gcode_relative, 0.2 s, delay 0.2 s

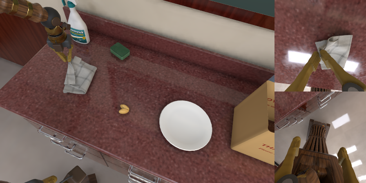R 299 18 1143, 0 -1 -100, 0 -100 1, 100. L 391 601 972, 0 0 -100, 95 -31 0, 1. Camera 443 -20 1574, 25 47 -85, 92 -39 6

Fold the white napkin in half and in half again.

T2 G91 G1 X-0.4 Y0.6 Z1.1 A0.1 B0.2 C-2.0 S0.0
